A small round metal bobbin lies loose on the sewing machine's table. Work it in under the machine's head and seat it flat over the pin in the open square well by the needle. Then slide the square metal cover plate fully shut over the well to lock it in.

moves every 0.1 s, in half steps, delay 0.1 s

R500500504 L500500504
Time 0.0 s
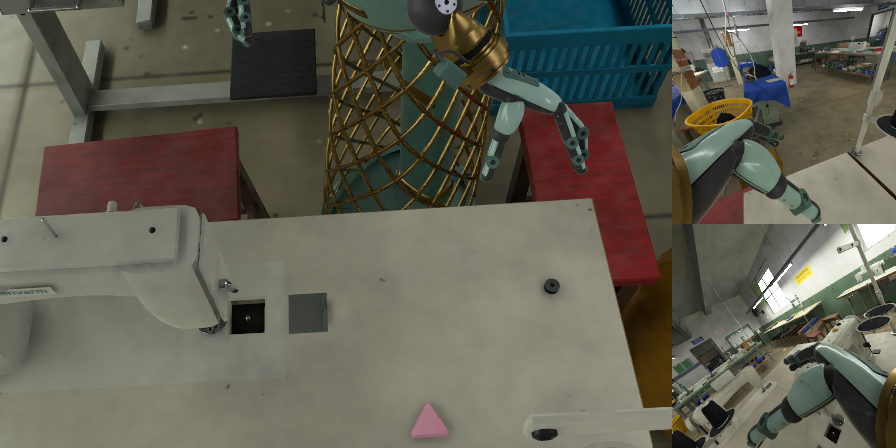C560 R482648401545518412411499454080t513490603i518589604m503589605e446619480 L546672363504579439400500494081t513510603i518411604m503411605e522610437

Lm500501500
Li498500500m500516499
Li496500500m500537488
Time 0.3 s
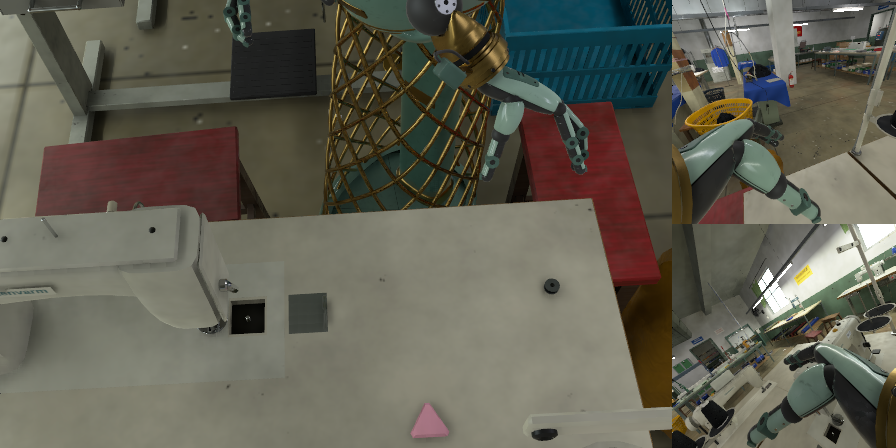C560 R482648401545518412411499454080t513490603i518589604m503589605e446619480 L546672363504579439400500494081t513510603i518411604m503412605e522610437

Li496500500m501547468
Li497500500m502535463
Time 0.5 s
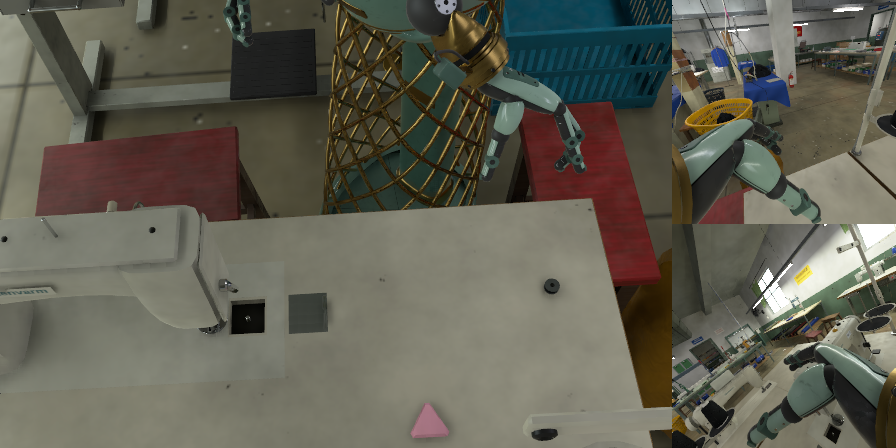C560 R482648401545518412411499454080t513490603i518589604m503589605e446619480 L546672363504579439400500494069t513510603i514411604m504448593e522610437

hold
hold
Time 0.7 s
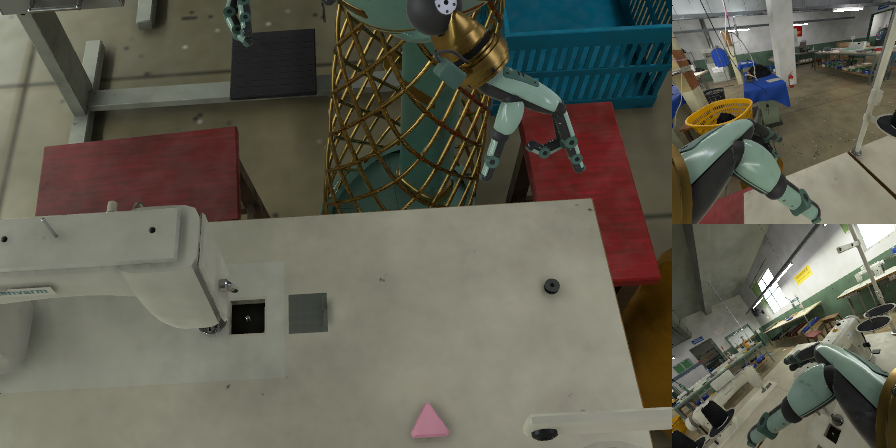C560 R482648401545518412411499454080t513490603i518589604m503589605e446619480 L546672363504579439400500494061t513510603i513411604m505463569e522610437

Lm500501494
Lm500500496
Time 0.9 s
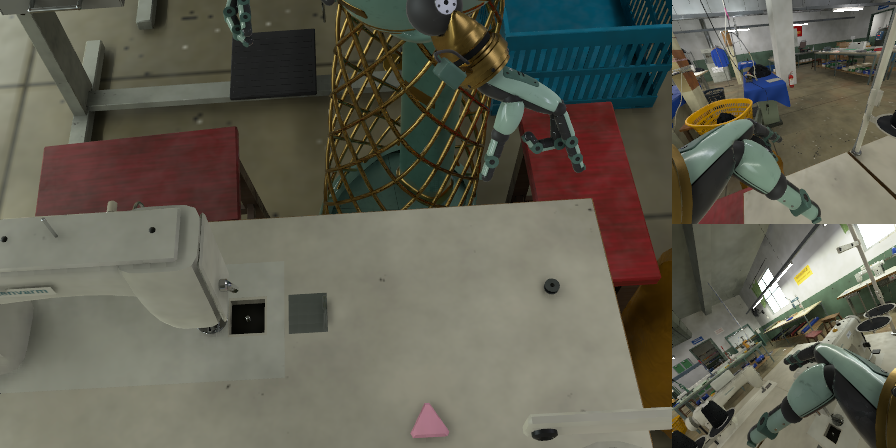C560 R482648401545518412411499454080t513490603i518589604m503589605e446619480 L546672363504579439400500494061t513511603i513411604m505464566e522610437

Lm500500497
L502506502504502498500
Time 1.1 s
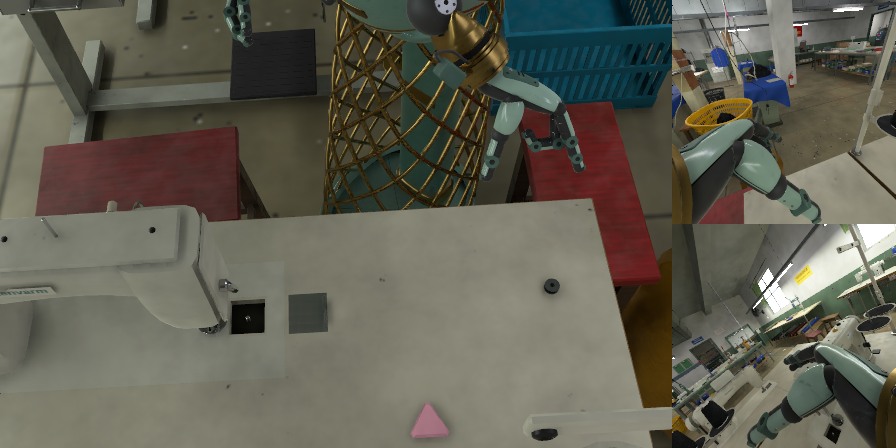C560 R482648401545518412411499454080t513490603i518589604m503589605e446619480 L546672363504579439400500494061t513511603i513411604m505464563e522610437

L502516500511508495500e512496477
L502526498519512494500e525494466
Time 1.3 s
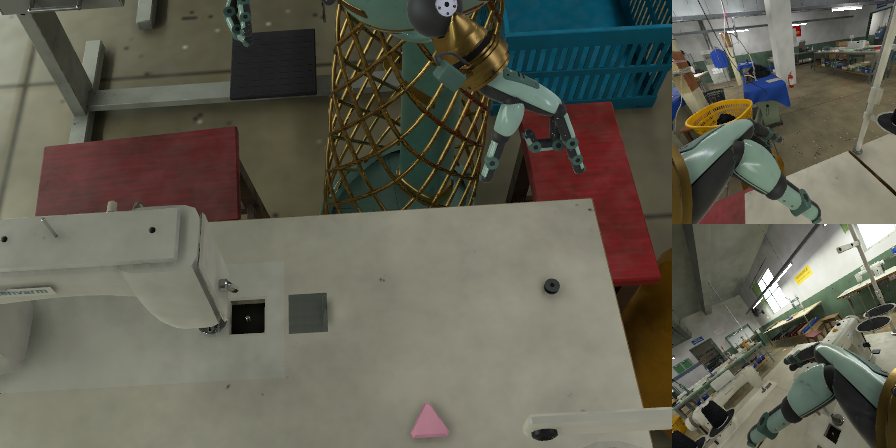C560 R482648401545518412411499454080t513490603i518589604m503589605e446619480 L546673363504581441400501495061t513511603i513411604m505464563e522610436

L500536496525518492500e532496457
L499544494527524493500e539498448
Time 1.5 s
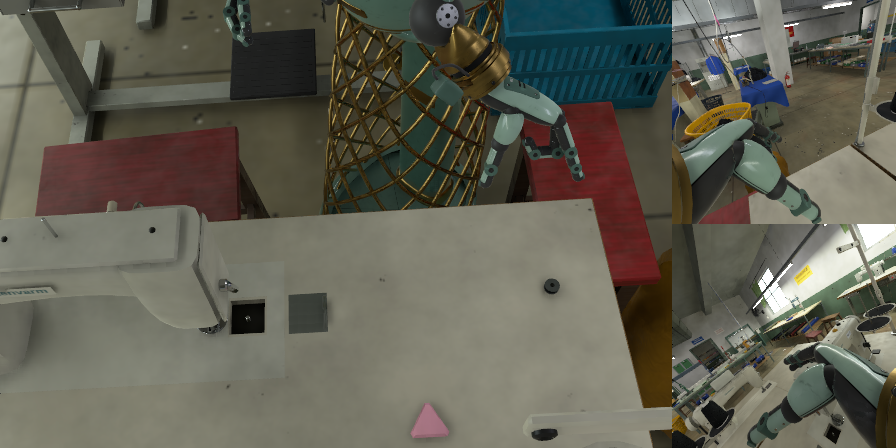C560 R482648401545518412411499454080t513490603i518589604m503589605e446620480 L546677363503587450400505503061t513511603i513411604m505464563e526609431

L497550494529528493500e548500438
L491554493529532493500e557508433
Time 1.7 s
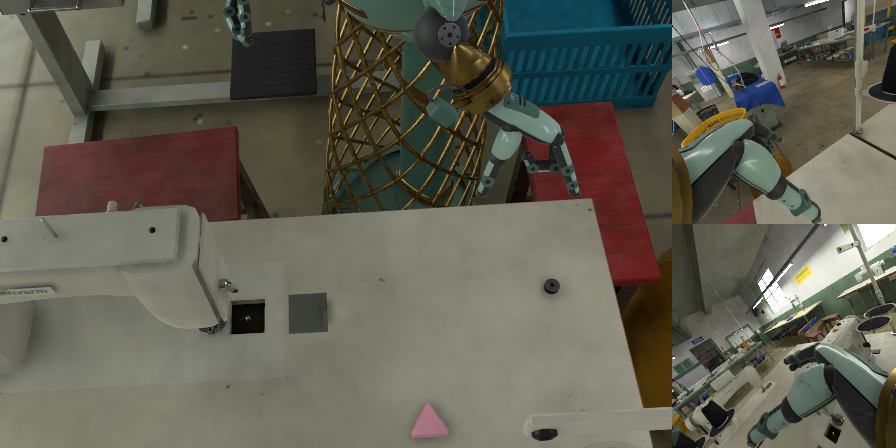C560 R482648401545518412411499454080t513490603i518589604m503589605e446619480 L546683362501592460401507514061t513511603i513411604m505464563e532609424

L483558488527538495500e561518430
L479558486522540498500e565526430
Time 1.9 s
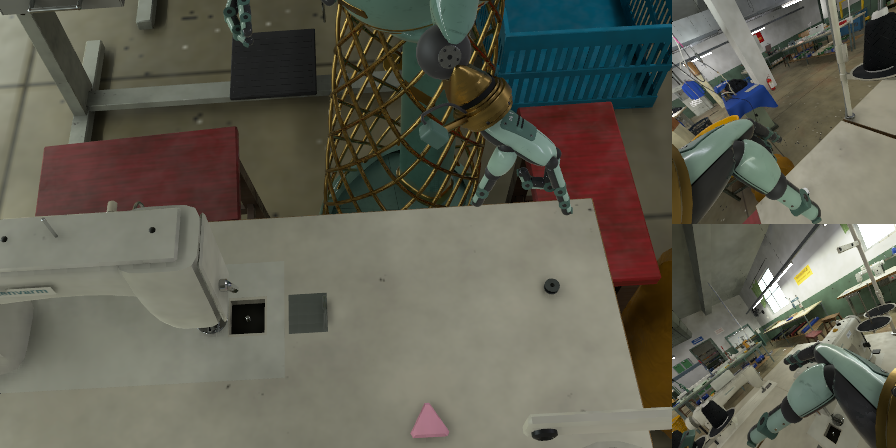C560 R482648401545518412411499454080t513490603i518589604m503589605e446620480 L544690361498595470404507528061t513511603i513411604m505464563e538611417

L473556485518540504500e567534432
L467552485513538507500e567542436
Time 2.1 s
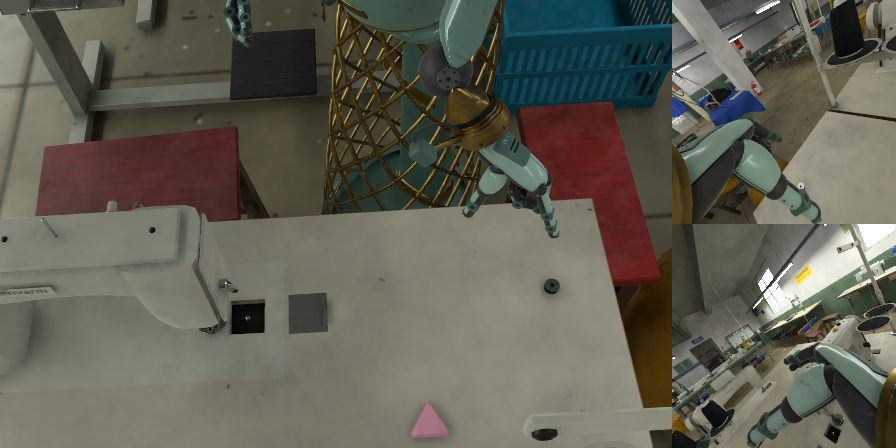C560 R482648401545518412411499454080t513490603i518589604m503589605e446620480 L542695359495597476408505539061t513511603i513411604m505464563e542613413

L465546485507536509500e562550444
L465538485501532510500e557554451
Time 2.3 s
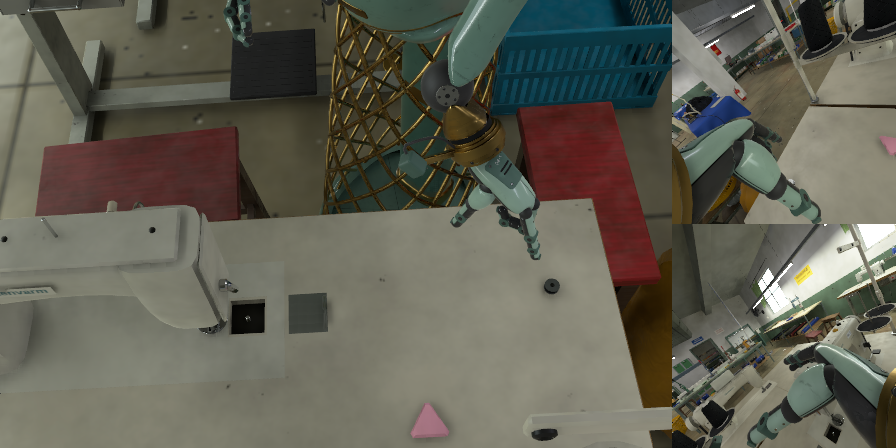C560 R482648401545518412411499454080t513490603i518589604m503589605e446619480 L537702357488598483416499555061t513511603i513411604m505464563e552620403

L465530485497528514500e552554461
L469524487495522514500e543550468
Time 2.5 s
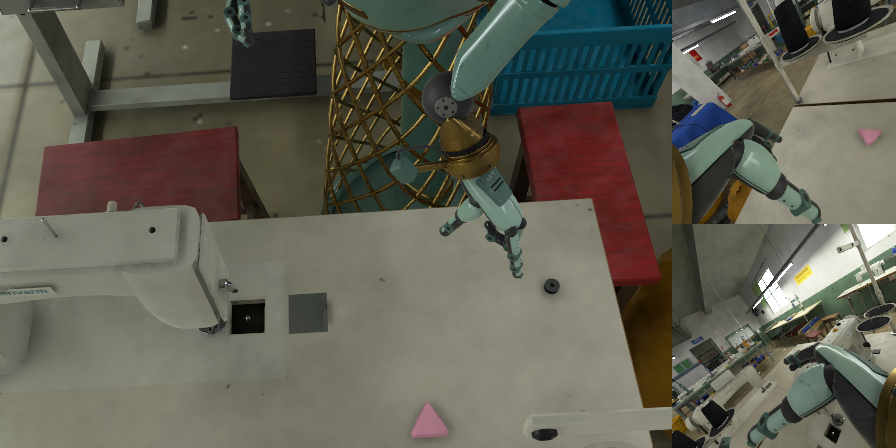C560 R482648401545518412411499454080t513490603i518589604m503589605e445619481 L533705355481597484423496564061t513511603i513411604m505464563e558625399

L475518489495516512500e535546475
L481512492495510510500e526538482
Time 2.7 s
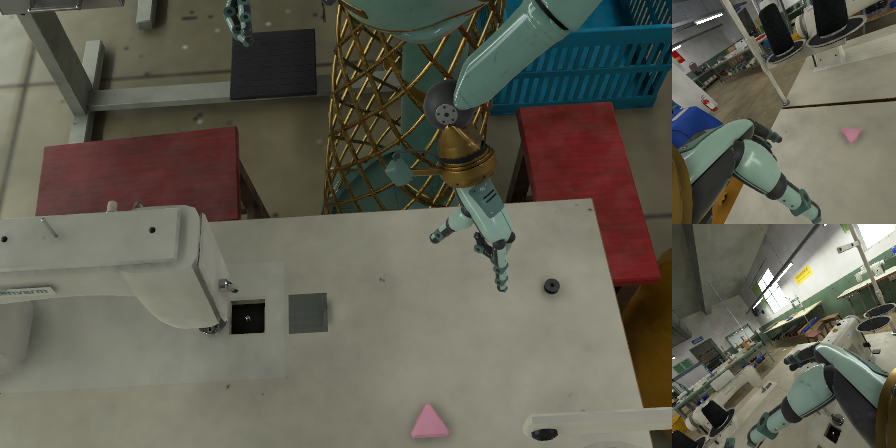C560 R482648401545518412411499454080t513490603i518589604m503589605e445619481 L530707353476596484427494568061t513511603i513411604m505464563e562630397

L488506495495506508500e517526488
L494502499e509514493
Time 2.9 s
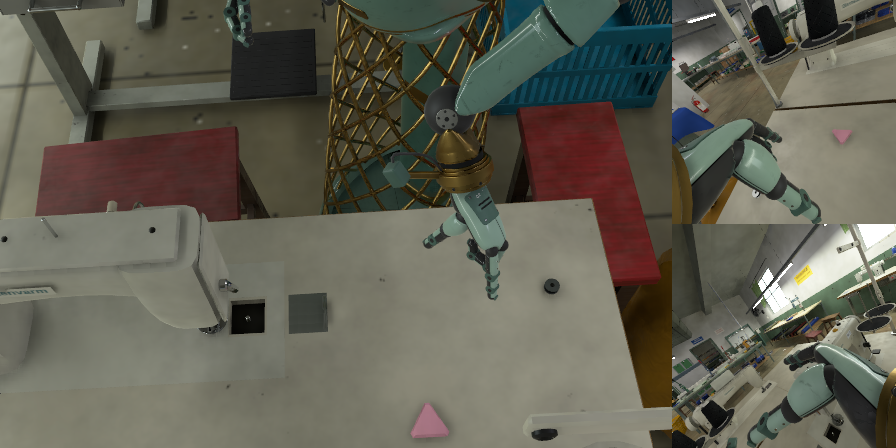C560 R482648401545518412411499454080t513490603i518589604m503589605e445620481 L528708352474595483429493570061t513511603i513411604m505464563e563632396

hold
hold
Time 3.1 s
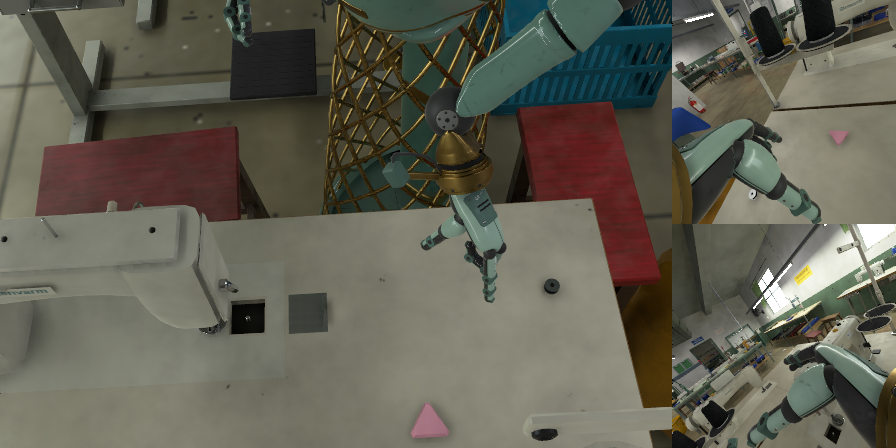C560 R482648401545518412411499454080t513490603i518589604m503589605e445619481 L528708352473595482429493570061t513511603i513411604m505464563e565634395

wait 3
L501498506
hold
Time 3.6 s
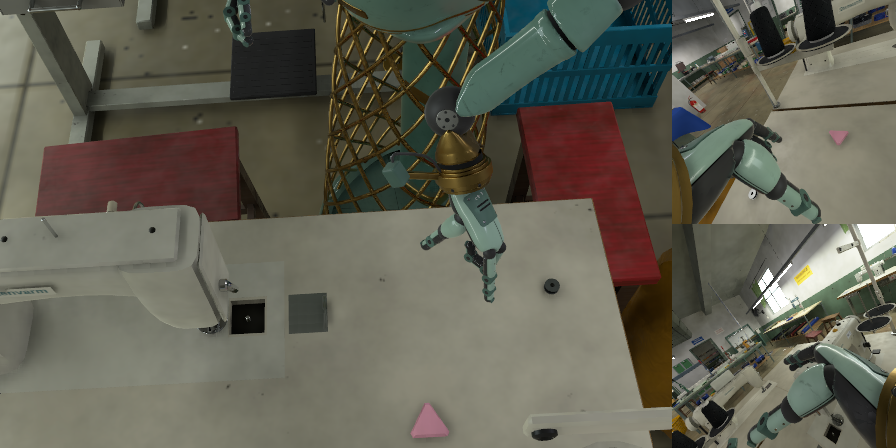C560 R482648401545518412411499454080t513490603i518589604m503589605e445619481 L528708352473595482429493570061t513511603i513411604m505464563e565634395

hold
hold
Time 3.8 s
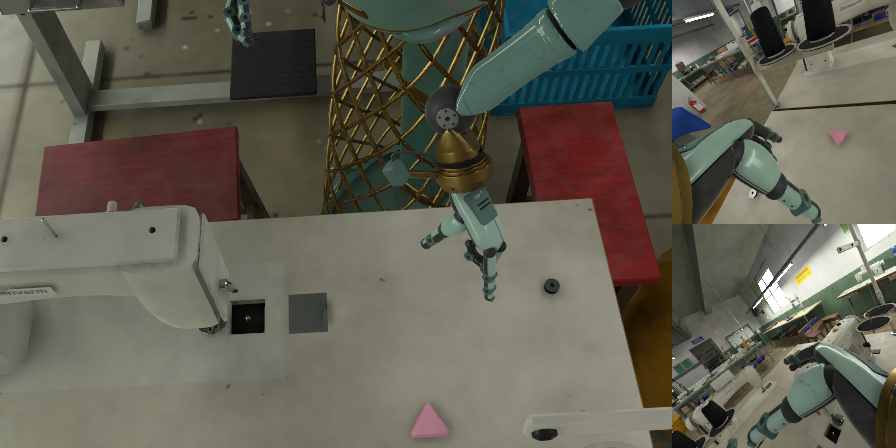C560 R482648401545518412411499454080t513490603i518589604m503589605e445619481 L528708352473595482429493570061t513511603i513411604m505464563e565633395

L511508511498494500500t500494501i500506501
L522518518496486500500t500488501i500511501
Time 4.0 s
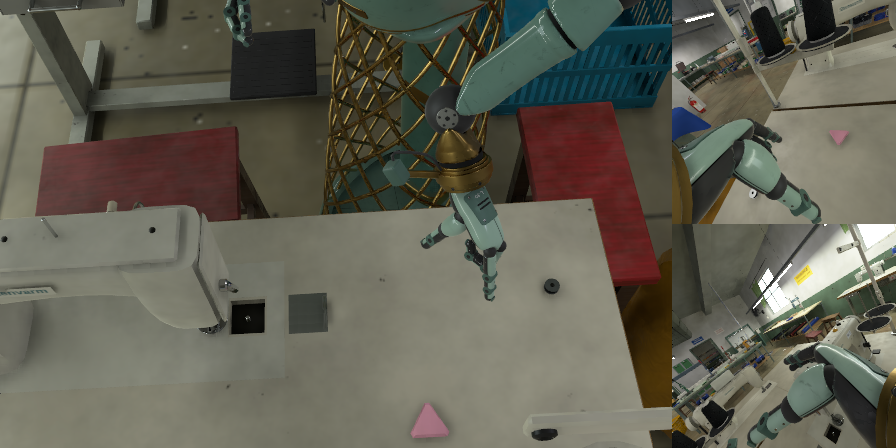C560 R482648401545518412411499454080t513490603i518589604m503589605e445619481 L528708353473595482429493570060t513510603i513412604m505464563e565634395

L533526527496478500500t500487501i500514501
L541534532496472500500t500488500i500513500
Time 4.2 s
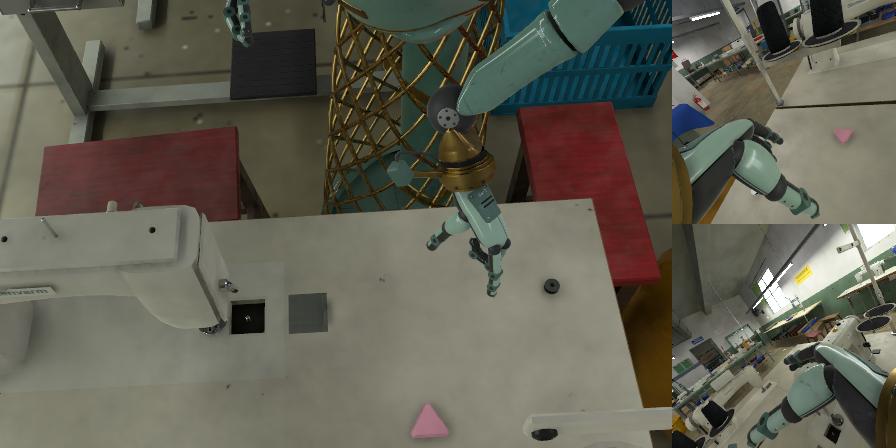C560 R482648401545518412411499454080t513490603i518589604m503589605e445619481 L530710354474594480426494567052t513505604i513418605m505464563e565634395

L547538535494468497500t500488500i500513500
L549540535494466497500t500488500i500511500
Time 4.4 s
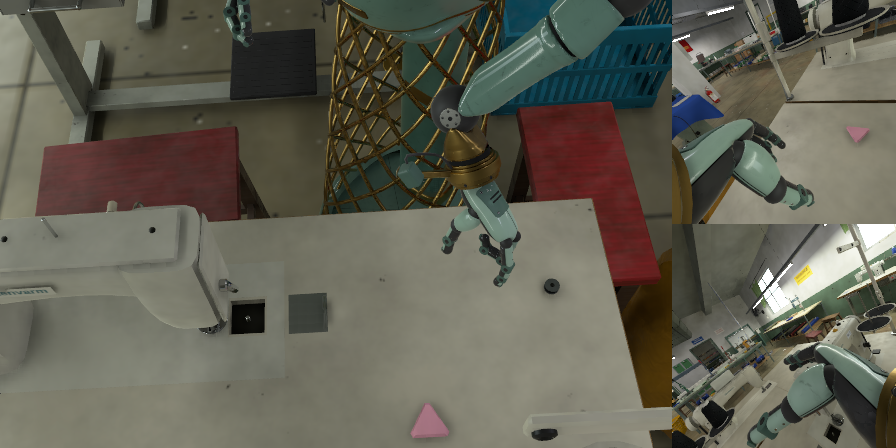C560 R482648401545518412411499454080t513490603i518589604m503589605e445619481 L535714357476594476420495559040t513497605i513426605m505464563e566636394

L547540537494466499500t500490500i500508500m500500499
L547538537494466499500t500499500i500502500
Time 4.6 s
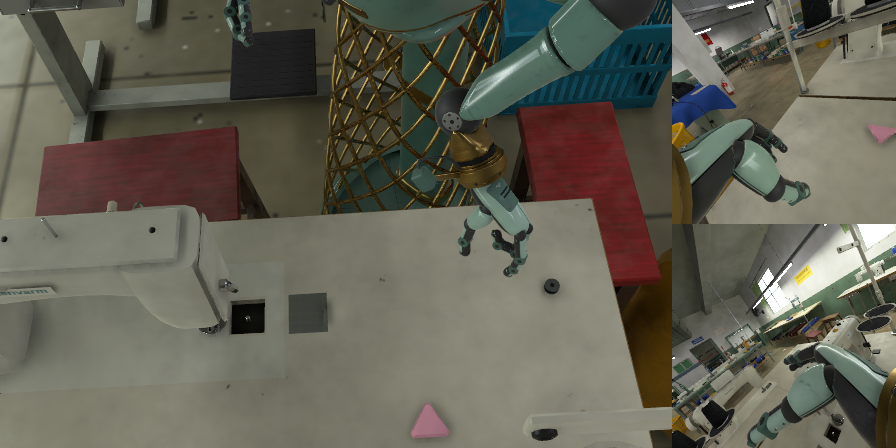C560 R482648401545518412411499454080t513490603i518589604m503589605e445619481 L540718360480594471413497549028t513490605i513434605m505464563e566639393

L547538535496466498500t500498500i500501500e513544487
L545536535496468498500t501493499i501510499
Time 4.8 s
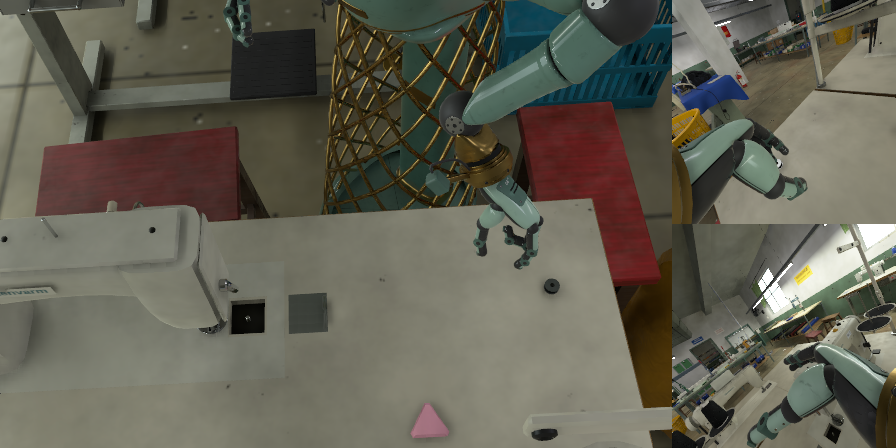C560 R482648401545518412411499454080t513490603i518589604m503589605e445619481 L547724365485593465406498534024t513486605i513437605m505464562e568645390

L541532530496472498500t501481496i502520495m500500498
L535528528496476498500t499500500i500498500m500500501
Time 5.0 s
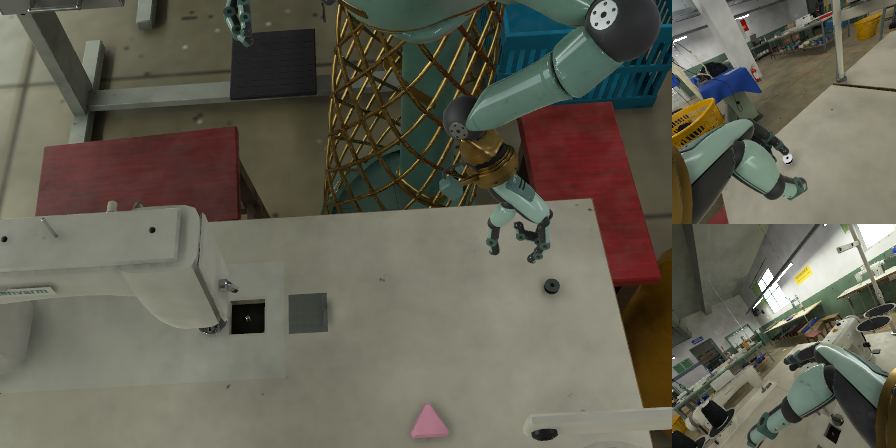C560 R482648401545518412411499454080t513490603i518589604m503589605e445619481 L552727368490592463403499523017t513482604i514442605m505464562e569649390

L526522523496482500500t499506501i499490501m500500501
L520518518498484500500
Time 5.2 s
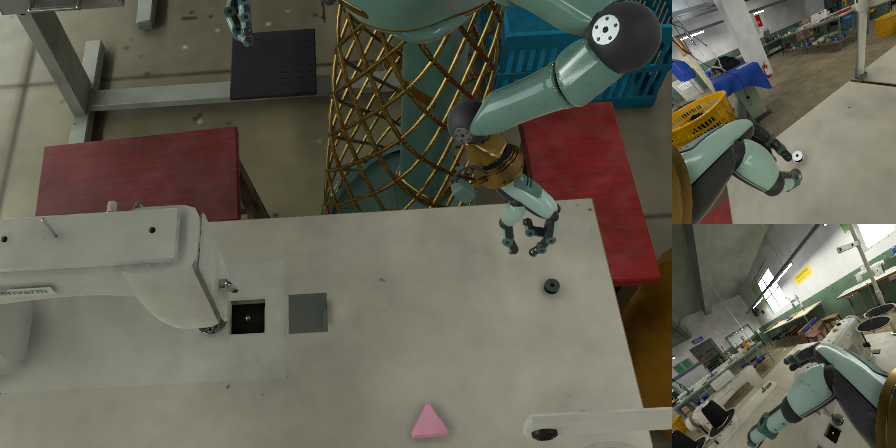C560 R482648401545518412411499454080t513490603i518589604m503589605e445619481 L555731370494592460401500515011t513478603i514445604m505464562e570652389

L517512514498488500500
L511508509498492500500
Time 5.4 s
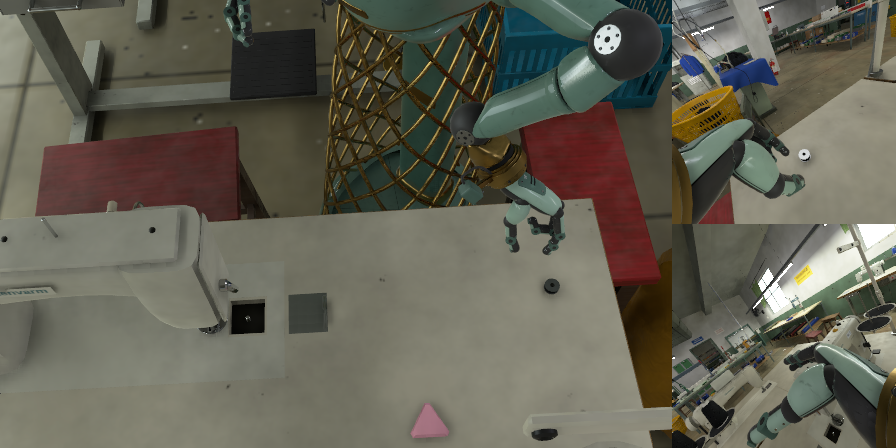C560 R482648401545518412411499454080t513490603i518589604m503589605e445619481 L557732372495591460401500511020t512483604i513438605m505464562e571654389

hold
hold
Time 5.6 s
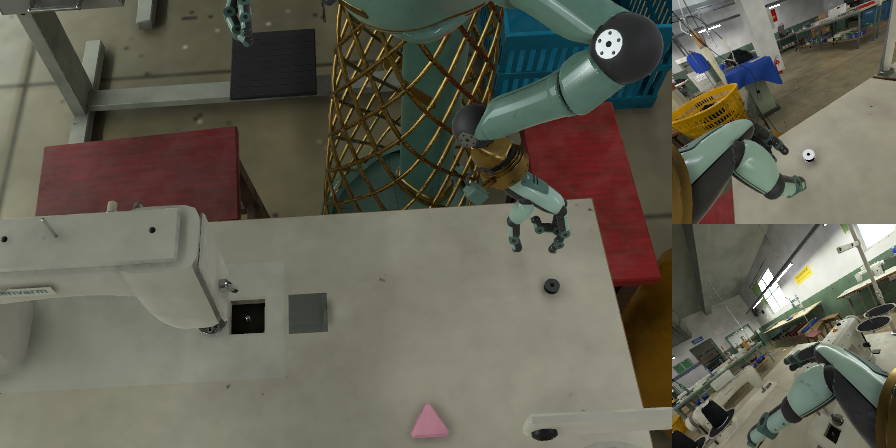C560 R482648401545518412411499454080t513490603i518589604m503589605e445619481 L558733372497591459400500507022t512485605i513437605m505464562e571655390

hold
L511512491
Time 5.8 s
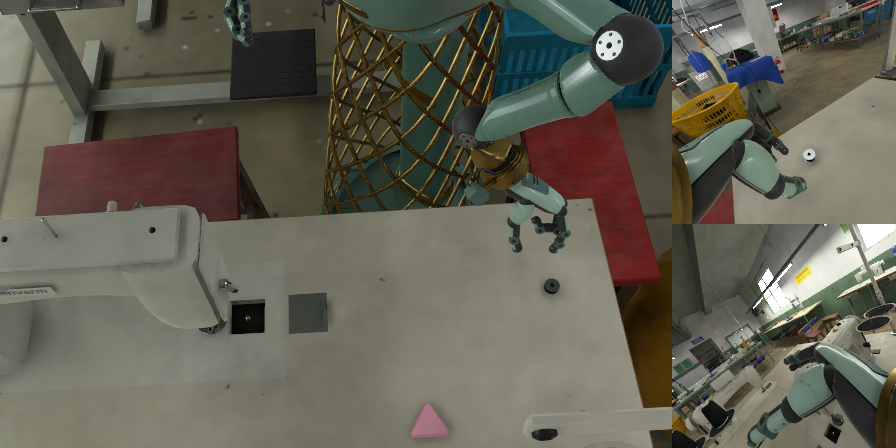C560 R482648401545518412411499454080t513490603i518589604m503589605e445619481 L558733372497591459400500507022t512485605i513437605m505464562e571655390

L522524480
L529532473
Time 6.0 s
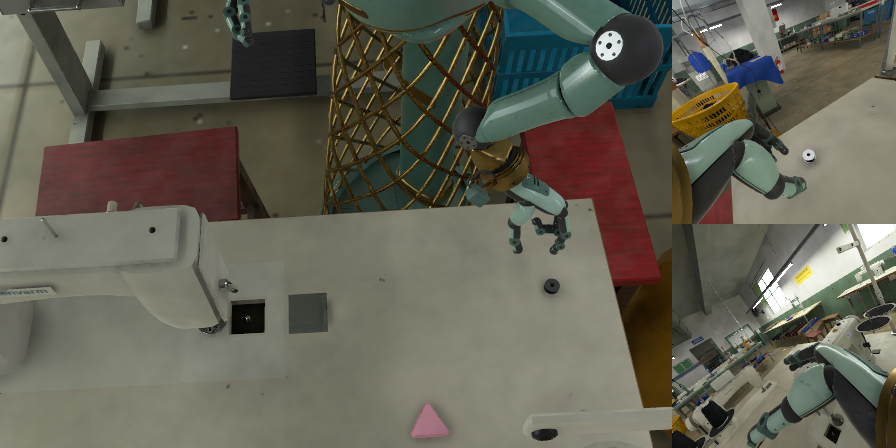C560 R482648401545518412411499454080t513490603i518589604m503589605e445619481 L559734371497591459400500507022t512485605i513437605m505464562e571655390

L529532471
L520532478
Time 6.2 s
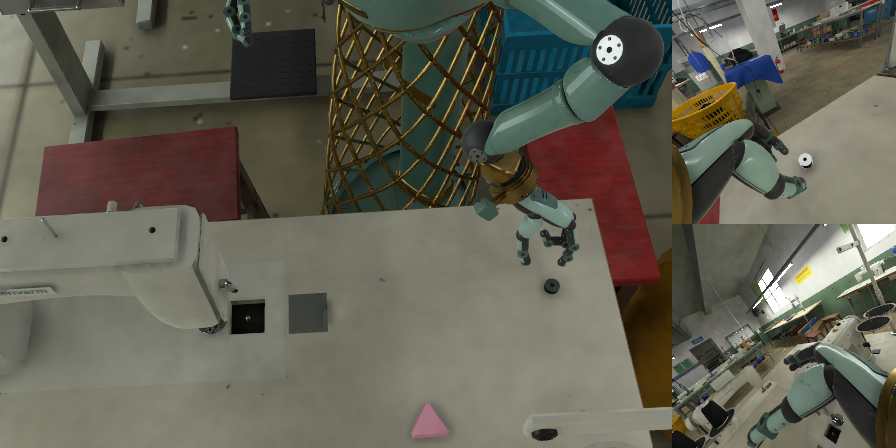C560 R482648401545518412411499454080t513490603i518589604m503589605e445619480 L562738368497591459400500507022t512485605i513437605m505464562e572657390

L509528487e523542510
L505520494e517532508
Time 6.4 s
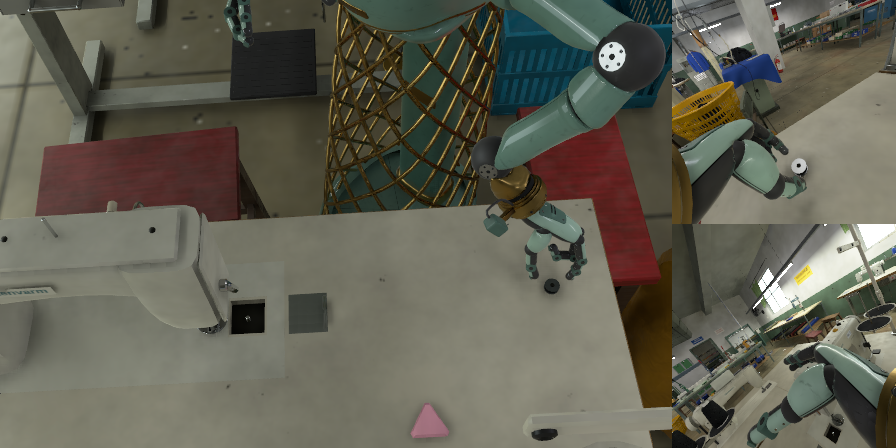C560 R482648401545518412411499454080t513490603i518589604m503589605e445620481 L565743365497591459400500507022t512485605i513437605m505464562e575662391

L502512500e504516498
L500506502500500500500
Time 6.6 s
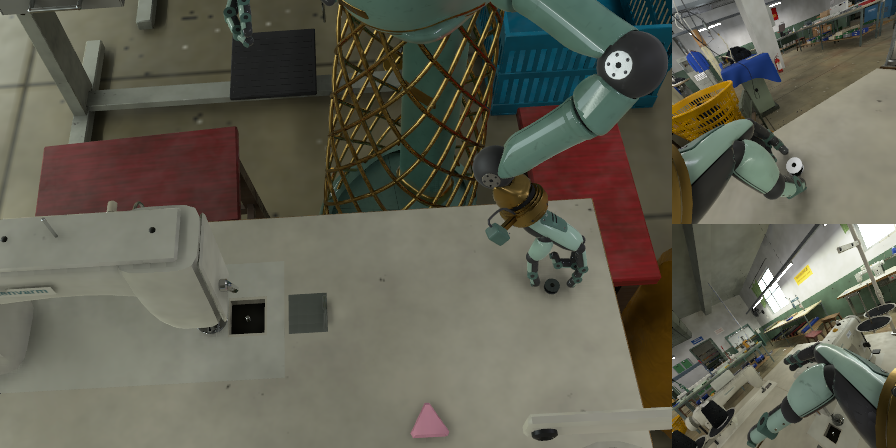C560 R482648401545518412411499454080t513490603i518589604m503589605e445620481 L565744364497591459400500507022t513485605i513437605m505464562e575664391

L502504500
hold
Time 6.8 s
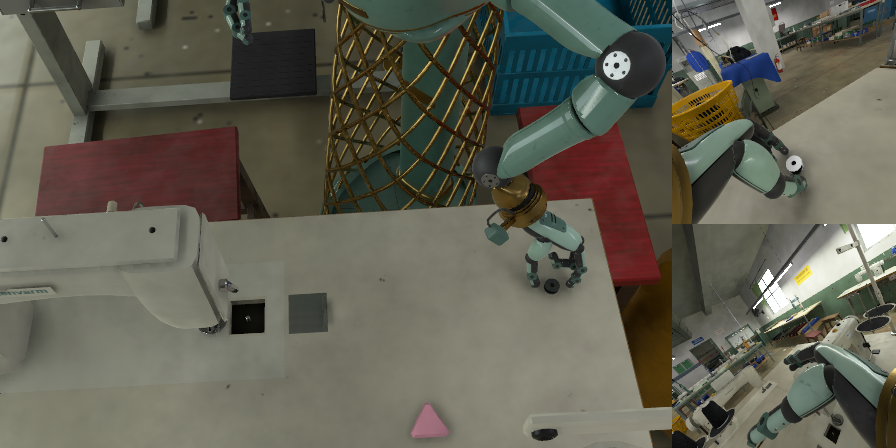C560 R481648402545518412411499454080t513490603i518589604m503589605e445620481 L565744364497591459400500507021t514484604i513436605m505464562e575664391

hold
L502502498t498496500i499503500
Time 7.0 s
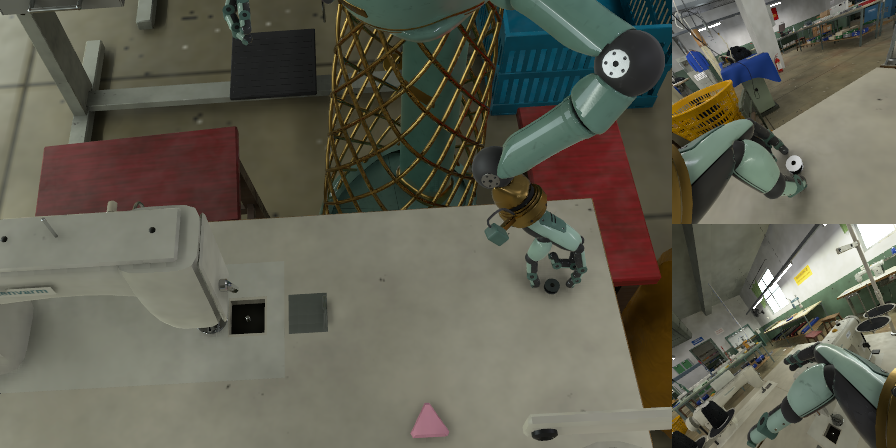C560 R481648402545518412411499454080t513490603i518589604m503589605e446620480 L565744364497591459400500507021t514484604i513436605m505464562e575664391

R502500500 L502500496i500504500
Lt499495500
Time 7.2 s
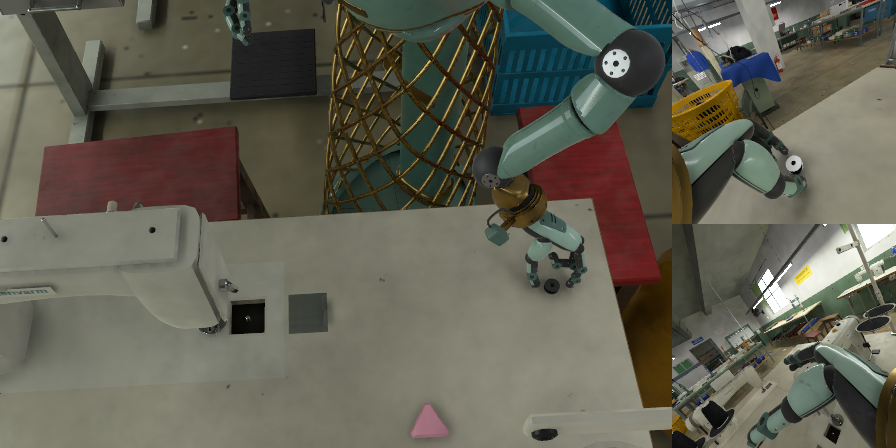C560 R481648401545518412411499454080t513490603i518589604m503589605e445620480 L565744364497591459400500507021t513483604i513437605m505464562e575664391

Li500504500
Lt501495500i500504500
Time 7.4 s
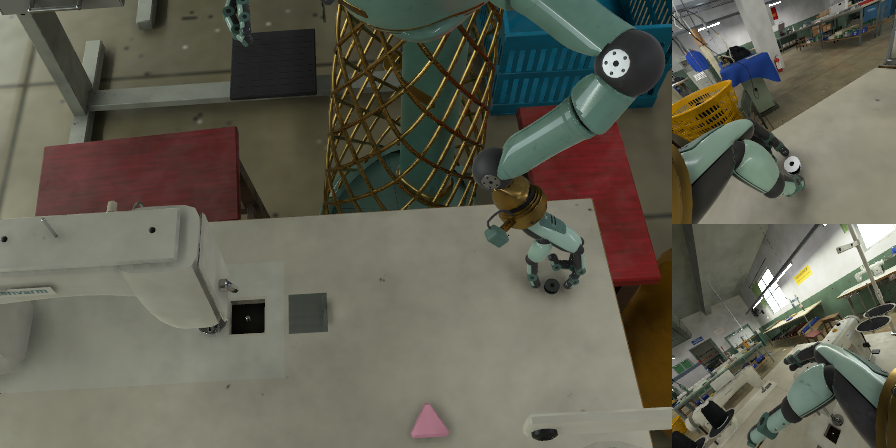C560 R481648401545518412411499454080t513490603i518589604m503589605e446620480 L565744364497591459400500507018t512482605i513440605m505464562e575664391

L504502502i500504500
Lt500495500i500504500
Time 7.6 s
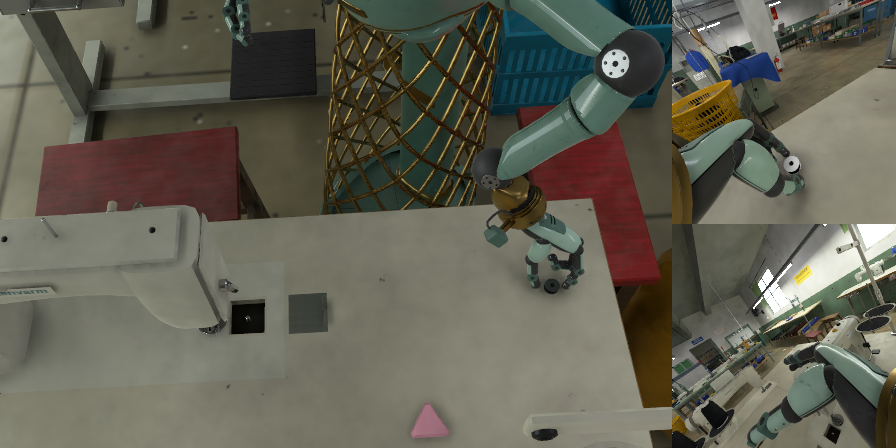C560 R481648401545518412411499454080t513490603i518589604m503589605e446620480 L565744364497591459400499507016t512481605i513442605m505464562e575664391

Lt500495500i500504500
Lt500494500i500504500
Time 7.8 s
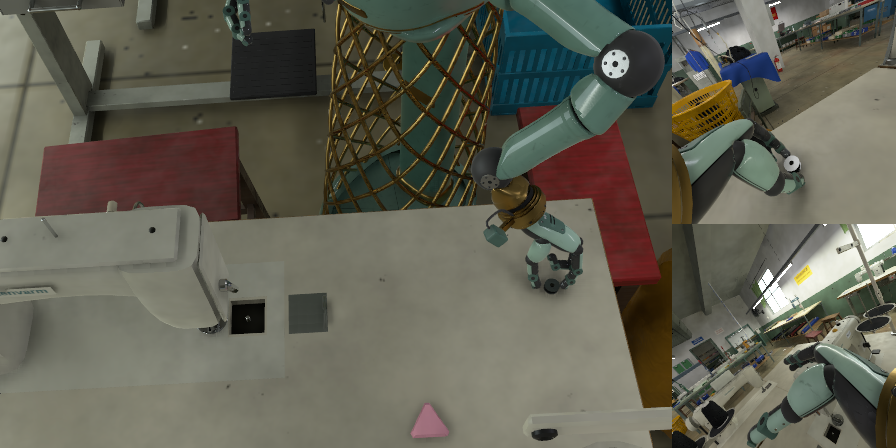C560 R481648401545518412411499454080t513490603i518589604m503589605e446620480 L565744364497591459400499507014t513480605i513444605m505464562e575664391

Lt499493499i500504500
Lt499493499i500504500
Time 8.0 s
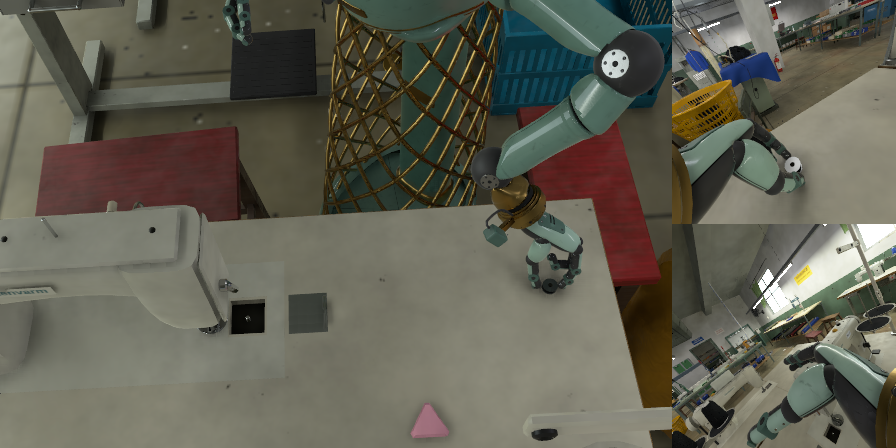C560 R481648401545518412411499454080t513490603i518589604m503589605e446620480 L564744364497591459400499507012t513480605i513446605m505464562e575664391

Lt499492499i500505500
L506500501t499494499i500503499
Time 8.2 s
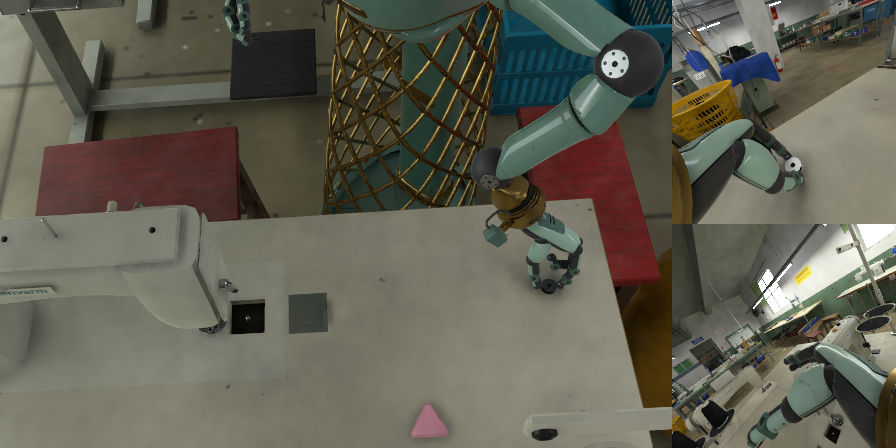C560 R481648401545518412411499454080t513490603i518589604m503589605e446620480 L564744364497591459400499507010t514478605i513448605m505464562e575664391

Lt500489497i501507497m500500498
Lt500485496i502511496m500500497
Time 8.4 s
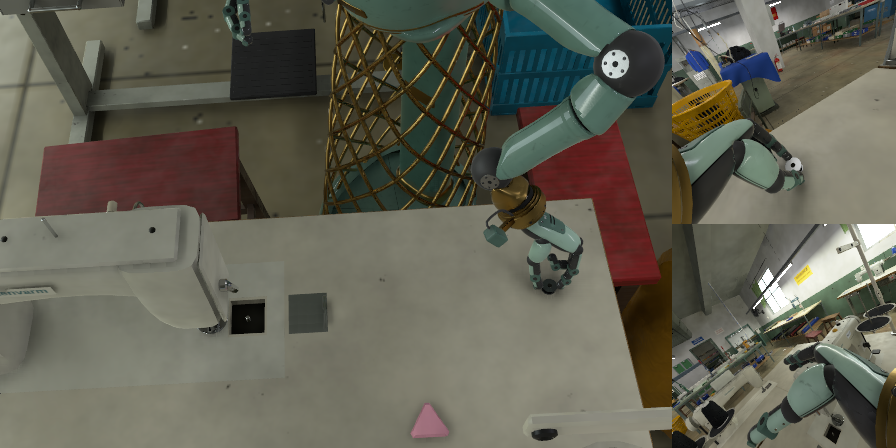C560 R482648401545518412411499454080t513490603i518589604m503589605e446620480 L565744364497591459400499507010t513478605i513448606m505464562e575664391

hold
Lt500486496i502511496m500500497
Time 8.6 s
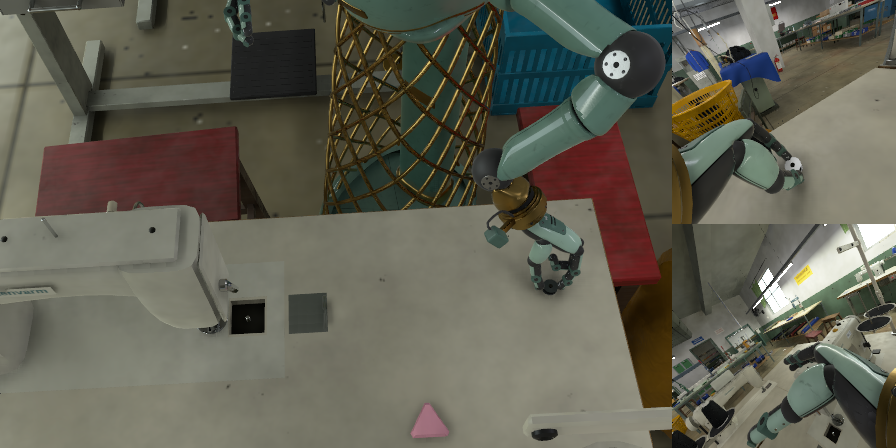C560 R482648401545518412411499454080t513490603i518589604m503589605e446620480 L565744363497591459400499507008t514477605i513449605m505463560e575664391

hold
Lm500500497
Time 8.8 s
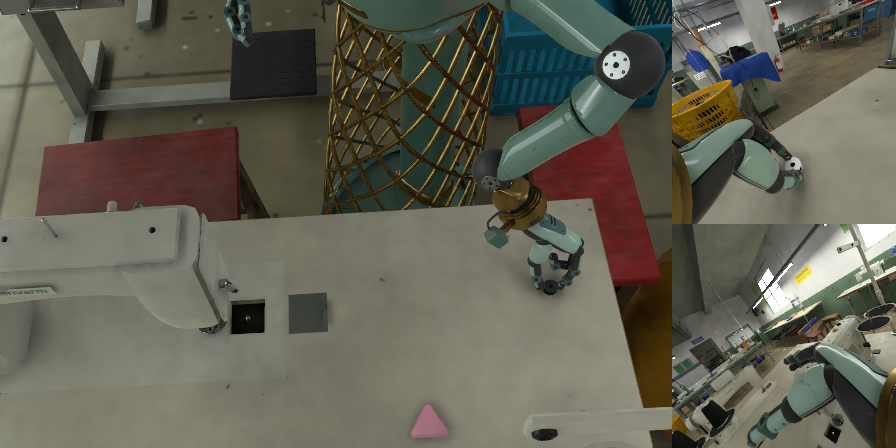C560 R482648401545518412411499454080t513490603i518589604m503589605e446620480 L565744363497591459400500507008t514477605i513449605m505463558e575664391

hold
L504498504
L500486504m500500498e500494504
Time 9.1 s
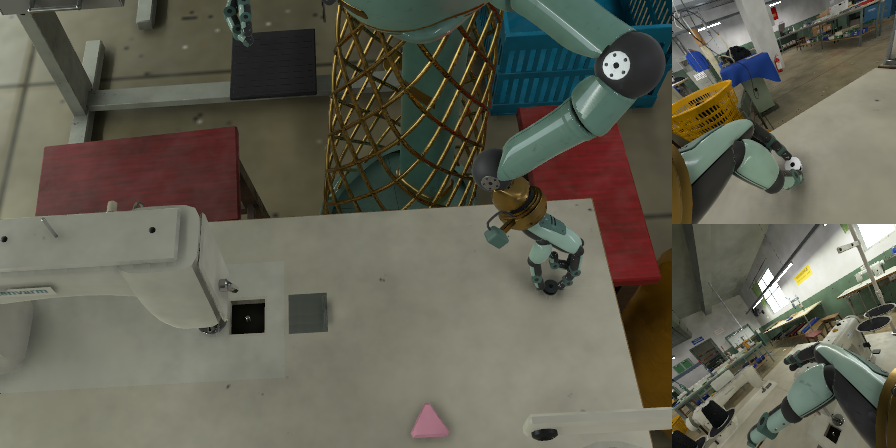C560 R482648401545518412411499454080t513490603i518589604m503589605e446620480 L565744363497591459400500507008t514476605i513449605m505463556e575664391

L494472503500502498500e496478500
L478460502500512498500t501491498i501508498m500500498e487462493
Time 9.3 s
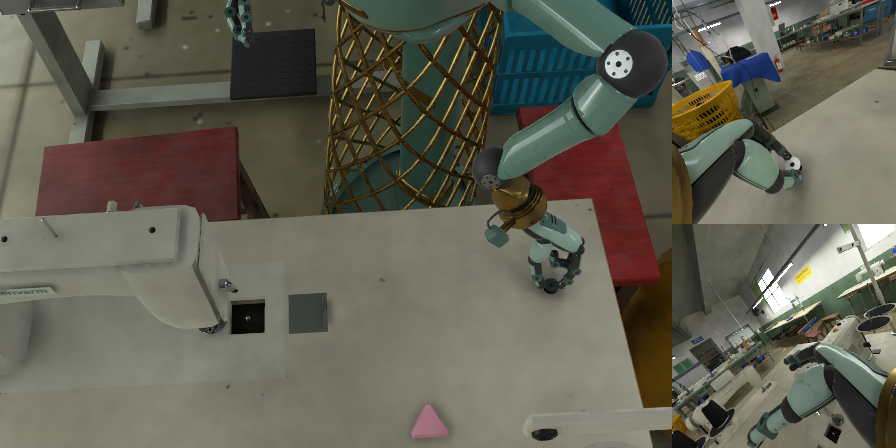C560 R482648401545518412411499454080t513490603i518589604m503589605e446619480 L564742363497591459400500507008t513476605i513448605m505463555e575662391

L460456500500522500500t501494499i501505499m500499498
L444460498500530500500m500499499
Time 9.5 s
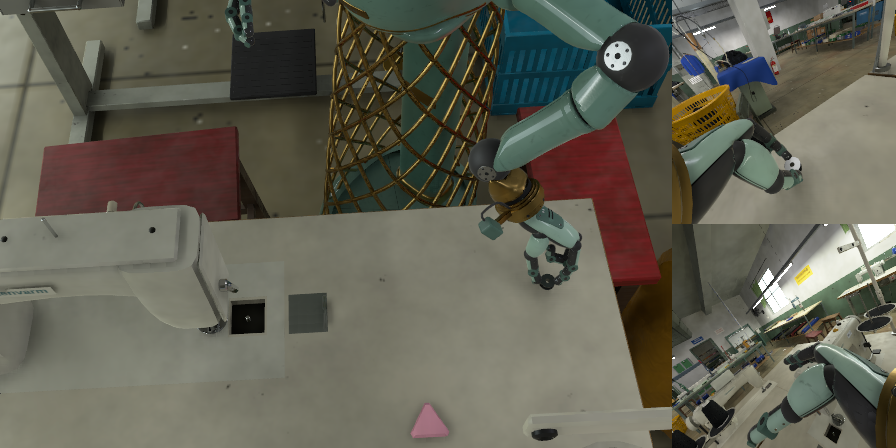C560 R482648401545518412411499454080t513490603i518589604m503589605e445619481 L560737363494591460401500516008t513476605i513448605m505463554e573657390

L436468498500536500500t501493498i501507498
L432482497500538500500m500500501
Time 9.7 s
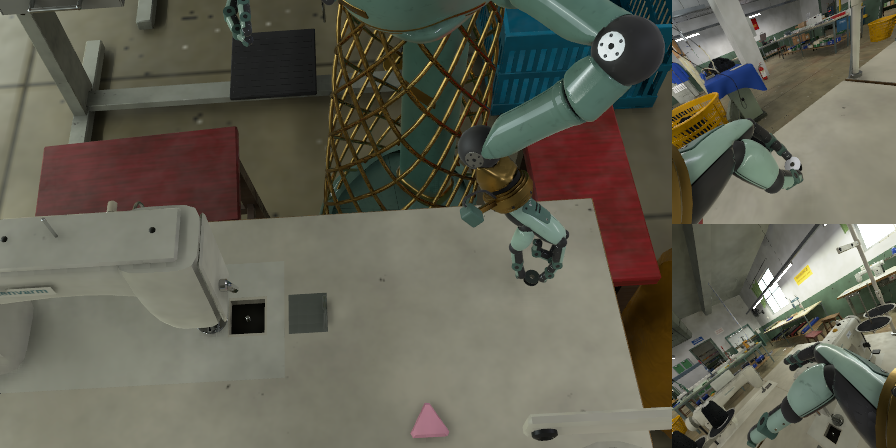C560 R481648401545518412411499454080t513490603i518589604m503589605e445619481 L555734363490591461403500525009t513476605i513447605m505462554e572655390

L432492495500538500500t501492498i501508497
L432498495500538500500t501491498i501510497m500500499
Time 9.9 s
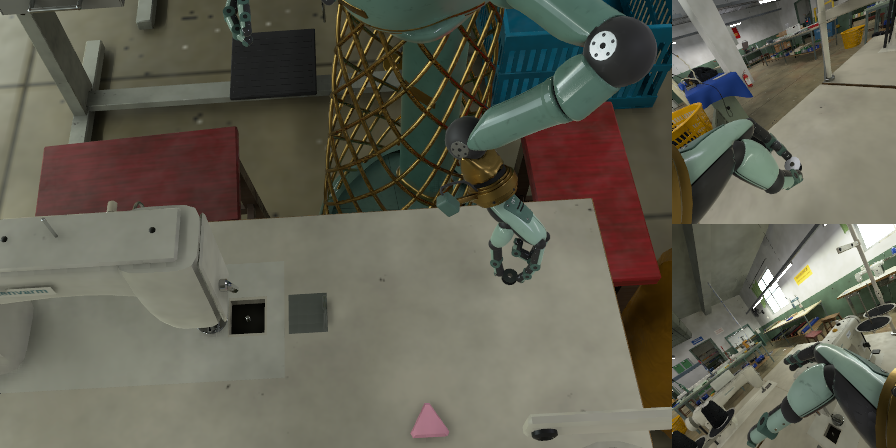C560 R482648401545518412411499454080t513490603i518589604m503589605e445619480 L545733362484592463409501542009t513476605i513448605m505463554e568655388

L430500497500538502500t501490498i501510497
L428500497500538502500t501488497i501511497
